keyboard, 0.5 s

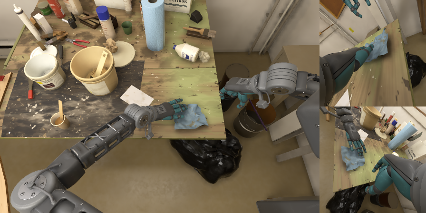R 255 658 356, 7 99 -8, -75 11 65, 36, tips 15 12 124, 15 82 125, 6 43 74, -10 40 66. L 6 797 348, 6 99 15, -87 13 -48, 22, tips 56 -104 74, 27 -143 98, 8 -140 115, -18 -144 97. Base. Camera 1587, -3 89 46, 100 4 0

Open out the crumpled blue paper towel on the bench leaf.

R> a9 w3 k1 e16 l1 L> a26 r49 s3 k1 e6 j2 z7 middle -4 -16 -14
